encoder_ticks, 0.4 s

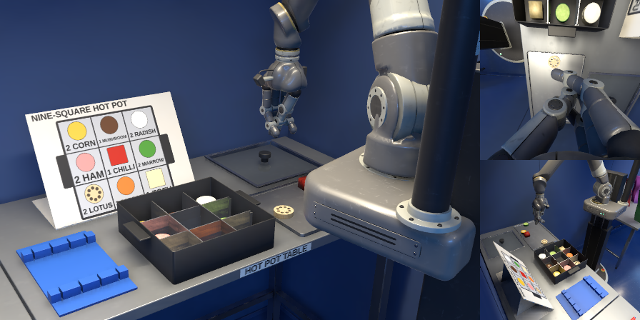R joints 35 26 8 111 -18 51 -26, 499 -236 245, 0 0 -100, 98 -20 0, 0, tips 0 25 174, 30 -7 175, 0 41 192, -30 -7 176. Torso joints 925. Base. Camera -329 878 725, 61 -70 -38, -75 -67 3
2450,2342,2142,3315,1839,2623,1751,0,0,25,174,30,-7,175,0,41,192,-30,-7,176,925,0,0,2048

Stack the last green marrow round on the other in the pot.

2554,2411,2138,3251,1826,2614,1648,0,0,47,158,30,-12,170,0,14,189,-30,-11,171,925,0,0,2048
